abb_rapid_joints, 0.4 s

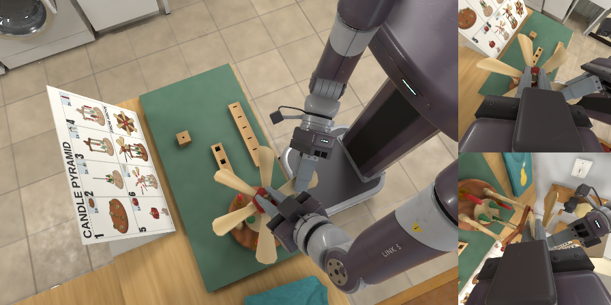R joints -38 36 41 100 -13 -60 -113, 428 153 264, 56 69 -45, -5 57 82, 7. L joints 18 40 24 88 -112 -56 35, 509 156 298, 22 -73 -64, -95 -30 1, 17. Torso joints 901. Camera 610 260 932, -10 -33 -94, -92 39 -4
T_ROB_R: MoveAbsJ [-37.8,35.8,41.5,99.7,-13.3,-60.3,-113.0], vmax, fine, tool0;
T_ROB_R: g_MoveTo 6.6;
T_ROB_L: MoveAbsJ [18.0,39.9,23.8,88.4,-112.2,-55.8,35.4], vmax, fine, tool0;
T_ROB_L: g_MoveTo 16.6;
Set_torso [900.8];

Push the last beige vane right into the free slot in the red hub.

T_ROB_R: MoveAbsJ [-37.8,35.8,41.4,99.7,-13.4,-60.2,-112.9], vmax, fine, tool0;
T_ROB_R: g_MoveTo 20.6;
T_ROB_L: MoveAbsJ [18.0,39.8,23.8,88.4,-112.2,-55.8,35.4], vmax, fine, tool0;
T_ROB_L: g_MoveTo 33.6;
